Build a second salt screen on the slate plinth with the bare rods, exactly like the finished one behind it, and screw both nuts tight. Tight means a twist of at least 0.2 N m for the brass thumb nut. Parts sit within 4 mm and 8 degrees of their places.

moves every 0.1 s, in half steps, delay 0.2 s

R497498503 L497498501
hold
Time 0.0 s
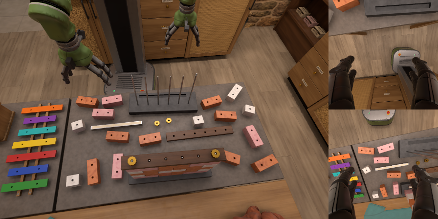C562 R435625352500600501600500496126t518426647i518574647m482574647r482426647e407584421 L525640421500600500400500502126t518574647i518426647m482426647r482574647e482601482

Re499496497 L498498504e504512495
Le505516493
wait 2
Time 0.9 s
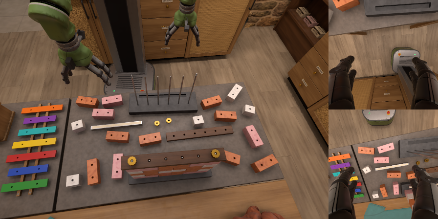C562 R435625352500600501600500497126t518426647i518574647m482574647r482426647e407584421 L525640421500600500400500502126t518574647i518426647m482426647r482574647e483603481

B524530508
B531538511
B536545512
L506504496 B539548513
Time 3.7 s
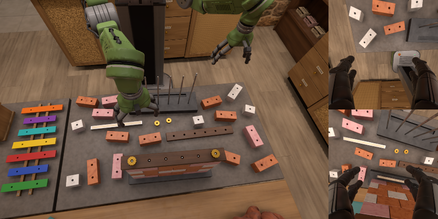C562 R478636320499600504592499540099t518442647i518556647m482556647r482444647e450596388 L576640394500600500400500494126t518574647i518426647m482426647r482574647e530603450

R446538512504462497500t500507500i500489500m500489500r500511500
R444540511504464500500t500508500i500489500m500489500r500511500
R444538511504464500500t500509500i500489500m500489500r500511500
R446536512504462497500t500509500i500488500m500488500r500512500
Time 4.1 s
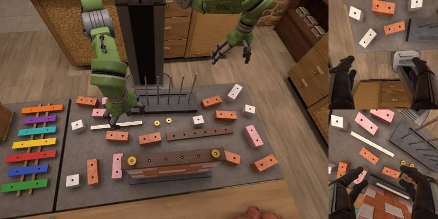C562 R467645323499600507576496564078t518449647i518543647m482543647r482457647e443602391 L576640394500600500400500494126t518574647i518426647m482426647r482574647e530603450

R446536512505462496500t500509500i500488500m500488500r500512500
R446538512504464497500t500510500i500489500m500489500r500511500
R446536512504464497500t500512499i500494499m500494499r500506499
R447536510504464497500t500512500i500496500m500496500r500504500
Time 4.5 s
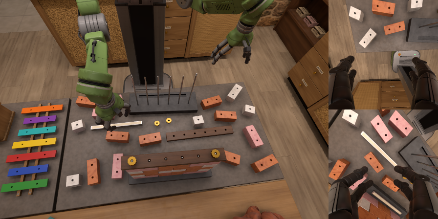C562 R455653325499599510556492583052t518461647i518529647m482529647r482471647e438607393 L576640394500600500400500494126t518574647i518426647m482426647r482574647e530603450

R450536510504462497500t500503500i500494499m500494499r500506499
R449536511505462496500t500510497i500481494m500481494r500519494
R451534512505464496500t500504500i500500499m500500499r500500499
R448534513503464495500t500508498i500494498m500494498r500506498
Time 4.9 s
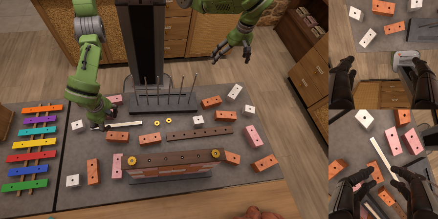C562 R445662327498599513531488594034t518472647i518522646m482522646r482478646e433610395 L576640394500600500400500494126t518574647i518426647m482426647r482574647e530603450

R449538511503464495500t500499501i500510503m500510503r500490503
R452540509503464495500
R462536507502468496500i500507502m500507502r500493502
R474534507502474496500
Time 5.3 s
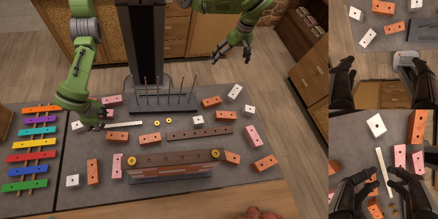C562 R434670329498599516504484599025t518478646i518519645m482519645r482481645e428611397 L576640394500600500400500494126t518574647i518426647m482426647r482574647e530603450

R488520505501484498500
R496504503500494500500
hold
hold
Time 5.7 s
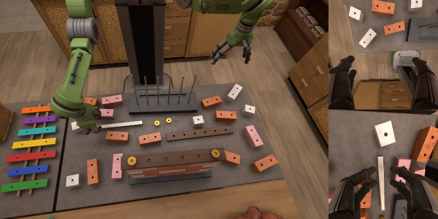C562 R429676330498598517488483598031t518476646i518523647m482523647r482477647e427611397 L576640394500600500400500494126t518574647i518426647m482426647r482574647e530603450

hold
hold
R501498503
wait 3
R499508502
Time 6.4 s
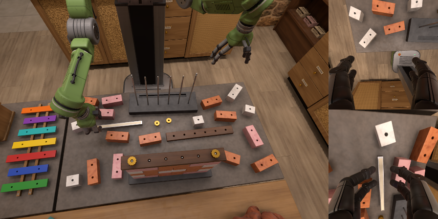C562 R429676330497599517488483598031t518476646i518523647m482523647r482477647e427612397 L576640394500600500400500494126t518574647i518426647m482426647r482574647e530603450

R500522500
R502532501
R501536503
R498536504
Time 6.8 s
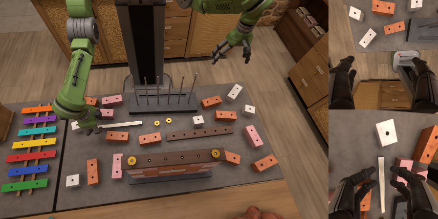C562 R430680330497598517488482598031t518476646i518523647m482523647r482477647e427611396 L576640394500600500400500494126t518574647i518426647m482426647r482574647e530603450

R498534504
R498526504
R499516502
R499506502
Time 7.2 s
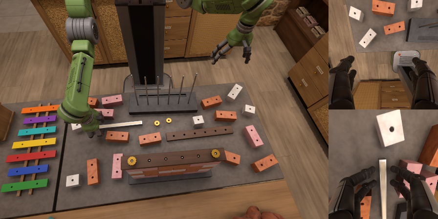C562 R430687330497598517488482598031t518476646i518523647m482523647r482477647e427610395 L576640394500600500400500494126t518574647i518426647m482426647r482574647e530603450

R499500502500500500500
hold
hold
Rt500502500i500497500m500497500r500503500
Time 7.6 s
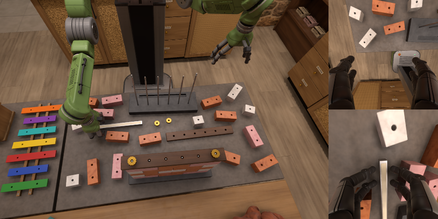C562 R429688330497598518488482598031t518476646i518523647m482523647r482477647e427609395 L576640394500600500400500494126t518574647i518426647m482426647r482574647e530603450

Rt500504500i500495500m500495500r500505500
Rt500504500i500495500m500495500r500505500
Rt500504500i500495500m500495500r500505500
Rt500504500i500495500m500495500r500505500
Rt500504500i500495500m500495500r500505500
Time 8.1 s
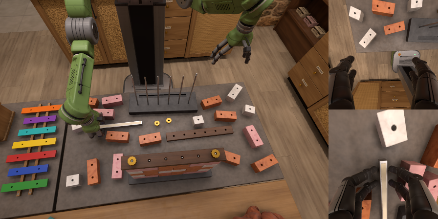C562 R429688330497598517488482598021t518481646i518518647m482518647r482482647e427609395 L576640394500600500400500494126t518574647i518426647m482426647r482574647e530603450

Rt500504500i500495500m500495500r500505500
Rt500502501i500500499m500500499r500500499
Rt500509496i500484493m500484493r500516493
Rt500520490i500470484m500469484r500530484
Rt500527484i500461475m500461475r500540475
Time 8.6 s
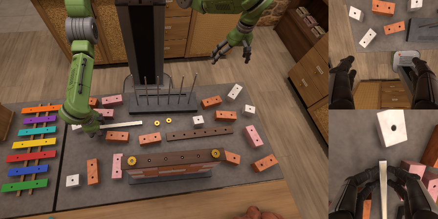C562 R429688330497598517488482598016t518484647i518516647m482516647r482484647e427609395 L576640394500600500400500494126t518574647i518426647m482426647r482574647e530603450

R498488504i500462477m500462477
R497478505i500463477m500463477
R498464504
R499454502
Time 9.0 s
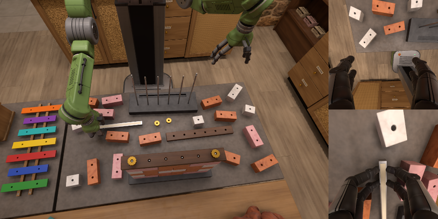C562 R429687330497598517488482598011t518486646i518513645m482513646r482486646e427610396 L576640394500600500400500494126t518574647i518426647m482426647r482574647e530603450

R500444500
R500444500
R500462500
hold
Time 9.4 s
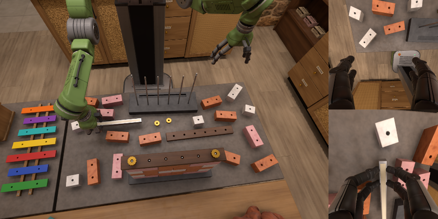C562 R429677330497599517488483598011t518486645i518513645m482513646r482486646e427612397 L576640394500600500400500494126t518574647i518426647m482426647r482574647e530603450

hold
hold
R506492528499514502500
R513484552497530505500
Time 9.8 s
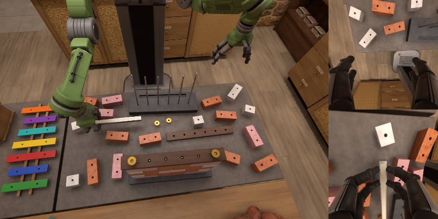C562 R429674330497598517488482598011t518486645i518513645m482513646r482486646e427611397 L576640394500600500400500494126t518574647i518426647m482426647r482574647e530603450

R517484566497536505500
R517486566495538504500
R516488563497538505500
R517488559498538504500
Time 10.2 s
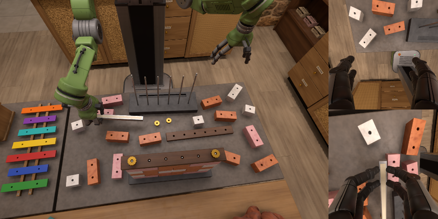C562 R432672340497599515509485598011t518486645i518513645m482513646r482486646e428621409 L576640394500600500400500494126t518574647i518426647m482426647r482574647e530603450

R518486559498538504500
R518486559498538504500
R517484561498538504500
R518484564498538504500
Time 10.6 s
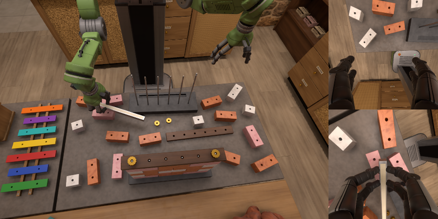C562 R436669353497599513536489593011t518486645i518513645m482513646r482486646e428626421 L576640394500600500400500494126t518574647i518426647m482426647r482574647e530603450

R518484564498536504500
R517486561496536503500
R518486559497538501500
R520486556499538502500
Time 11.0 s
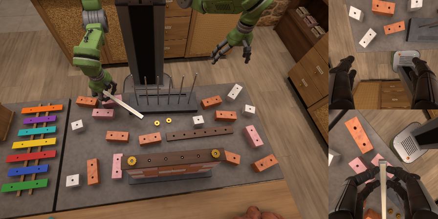C562 R440666366497599511560493579011t518486645i518513645m482513646r482486646e428624434 L576640395500600500400500494126t518574647i518426647m482426647r482574647e530603450

R522486557499538502500
R523486560496538503500
R526488559496536503500
R528490558497536501500
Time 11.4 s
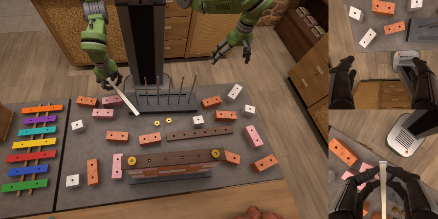C562 R445663378498600510581496559011t518486645i518513645m482513646r482486646e426622446 L576640394500600500400500494126t518574647i518426647m482426647r482574647e530603450

R531492557497538501500
R534494556497538501500
R538494552497538501500
R540496548497538501500
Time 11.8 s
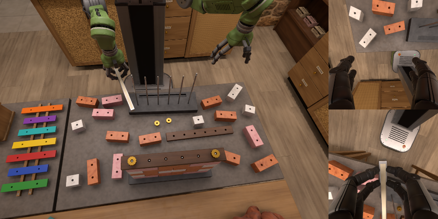C562 R451661391498600507594499534011t518486645i518513645m482513646r482486646e423619456 L576640394500600500400500494126t518574647i518426647m482426647r482574647e530603450

R545500544498538499500
R548502537498538499500
R554506531497538501500
R559508522496536500500
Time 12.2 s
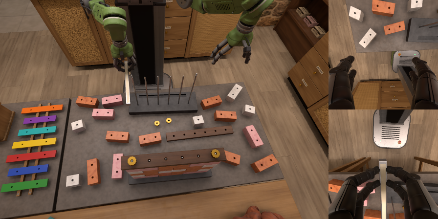C562 R461661400499600505600501506011t518486645i518513645m482513646r482486646e419617459 L576640394500600500400500494126t518574647i518426647m482426647r482574647e530603450

R561510514496536498500
R562510508496538498500
R561510500496538498500
R562512494496538498500
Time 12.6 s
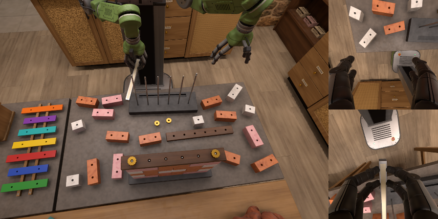C562 R474663404499600503598501479011t518486645i518513645m482513646r482486646e421617455 L576640394500600500400500494126t518574647i518426647m482426647r482574647e530603450

R562512490496538498500
R562512485496538498500
R559514482496538498500
R558514481495538497500
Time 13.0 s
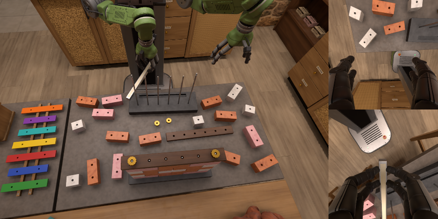C562 R487666402500600501588501452011t518486645i518513645m482513646r482486646e430616448 L576640394500600500400500494126t518574647i518426647m482426647r482574647e530603450

R556514475495538497500
R555514473495538497500
R552512471496538495500
R552510471496538495500
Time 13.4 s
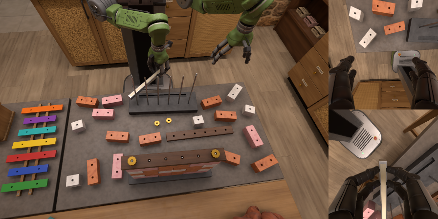C562 R500670397500600499570499429011t518486645i518514645m482513646r482486646e439616442 L576640394500600500400500494126t518574647i518426647m482426647r482574647e530603450

R552510471496538495500
R550512470495538497500
R547514466496538498500
R546514463496536495500i500463478m500463478r500539475
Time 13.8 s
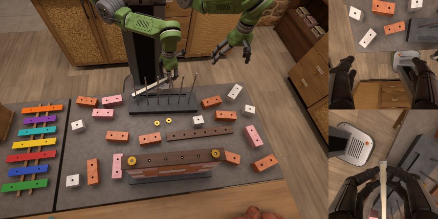C562 R512673391501600496547496412011t518486645i518514645m482513646r482486646e449614436 L576640394500600500400500494126t518574647i518426647m482426647r482574647e530603450

R541514461496536495500
R536514458496536495500
R521512457496532495500
R504510462497526496500
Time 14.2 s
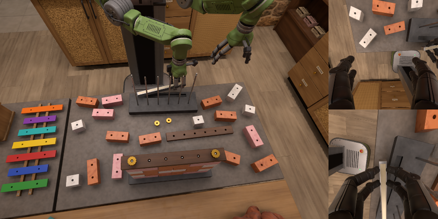C562 R522676382502600494521494402011t518486645i518514645m482514646r482486646e459610429 L576640394500600500400500494126t518574647i518426647m482426647r482574647e530603450

R496506478498514499500
R496500491498506499500
hold
hold
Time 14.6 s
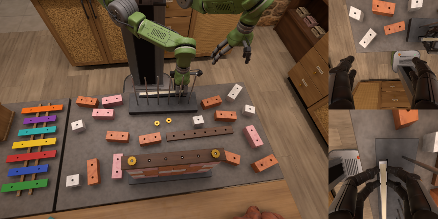C562 R524678376502600492505492400011t518486645i518514645m482514646r482486646e461609426 L576640394500600500400500494126t518574647i518426647m482426647r482574647e530603450

hold
hold
hold
R496500503
hold
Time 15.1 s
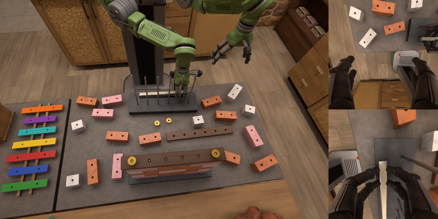C562 R524678376502600492505492400011t518486645i518514645m482514646r482486646e461609426 L576640394500600500400500494126t518574647i518426647m482426647r482574647e530603450

R497498501499500502500
hold
Re501476498
Re502476501
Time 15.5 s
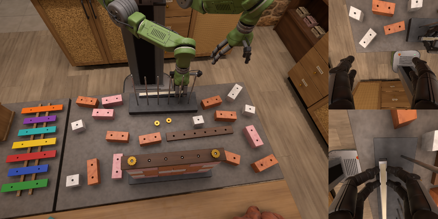C562 R524679375502600492505492400011t518486645i518514645m482514646r482486646e461609426 L576640394500600500400500494126t518574647i518426647m482426647r482574647e530603450

hold
R497498501499500502500
R498500499498500504500
R498500499497500505500
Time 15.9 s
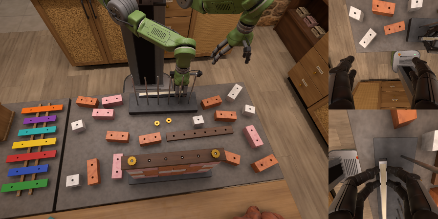C562 R524679375501600492505491400011t518486645i518514645m482514646r482486646e461607426 L576640394500600500400500494126t518574647i518426647m482426647r482574647e530603450

R497500501
R497504501
R497510501
R497512501
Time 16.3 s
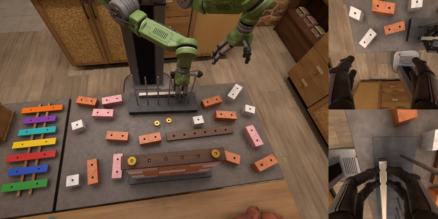C562 R524680375499600490505491401011t518486645i518514645m482514646r482486646e462607425 L576640394500600500400500494126t518574647i518426647m482426647r482574647e530603450

R499510502
R499508502
hold
hold
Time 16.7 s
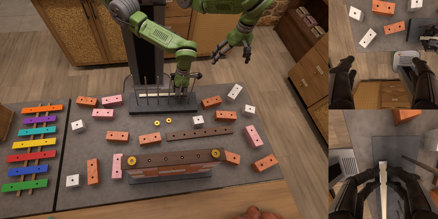C562 R524682375499600491505491401011t518486645i518514646m482514646r482486646e463607425 L576640394500600500400500494126t518574647i518426647m482426647r482574647e530603450

Rt500520490i500471486m500471485r500531483
Rt500507497i500489496m500489496r500511495
Rt500499500i500500501m500500501r500499500
Rt500499500i500501500m500501500r500499500
Rt500499500i500501499m500501499r500499500
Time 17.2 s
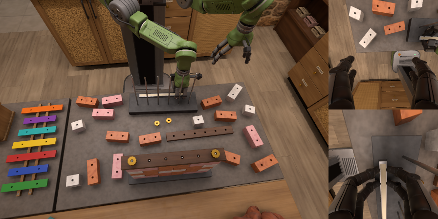C562 R524682375499600490505491401013t518486645i518515646m482515646r482486646e463607425 L576640394500600500400500494126t518574647i518426647m482426647r482574647e530603450

Rt500498500i500501499m500501499r500499500
Rt500497500i500501499m500502499r500498500
Rr500498500
Rt500497500m500501500r500498500
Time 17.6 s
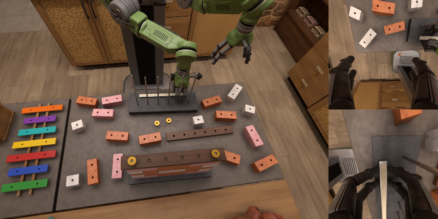C562 R524682375499600490505491401017t518484645i518517646m482517646r482484646e463607425 L576640394500600500400500494126t518574647i518426647m482426647r482574647e530603450

hold
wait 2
R498482512
R495464527
R494460542t500502500
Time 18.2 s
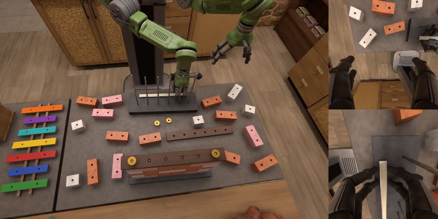C562 R524682375499600491505491401021t518481645i518518646m482518646r482482646e462607426 L576640394500600500400500494126t518574647i518426647m482426647r482574647e530603450

R488462553t500501501i500502501m500501500r500498500 L496498495
R471446541502502501500t500499501m500502500 L489502465498508499500
R455422521 L479506428496516500500
R446408503e480490508 L474508403494520499500e518496453
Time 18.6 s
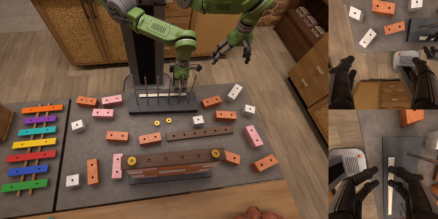C562 R522673384499599490505490401021t518482646i518519646m482519646r482481646e456607432 L576640393500600500400500494126t518574647i518426647m482426647r482574647e531603448

R445404493i500501500 L472510395492520498500e516494448
R442404490499502502500 L470510394490522497500
R439406491 L466510394490522497500
R430412488 L458514399491522495500
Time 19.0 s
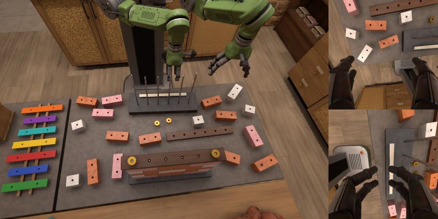C562 R511654384500600490504490401023t518480646i518520647m482520646r482480646e448604435 L571642372500600497400500509126t518574647i518426647m482426647r482574647e534602437

R422418481498502504500 L448516405491522495500
R413428477e468476506 L433520413490522497500
R406438473e468482506 L419520421490524497500
R400448470499502502500e469492504 L410522434491524495500e487508482
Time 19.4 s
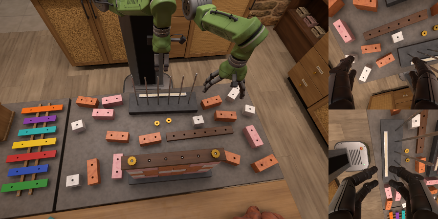C562 R496636381499599488503488401024t518480646i518520647m482520646r482480646e441598437 L562646351501600492403503525126t518574647i518426647m482426647r482574647e534603425

R396458465496502503500 L404522442491522495500
R396472465 L397522455493522496500
R397482464498502504500 L395520467493522496500
R394488460496502503500 L391522479493522496500
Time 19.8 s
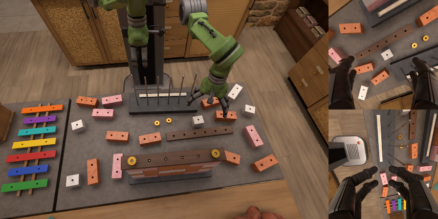C562 R475626374499599487503487401024t518480646i518520647m482520646r482480646e433596439 L542651336502599487409508541126t518574647i518426647m482426647r482574647e528604419

R393492459495502502500 L390522485493522496500
R393494462 L389520487493522496500
R395494463496502500500 L389518487494522494500
R395494463495502502500 L389518487494522494500
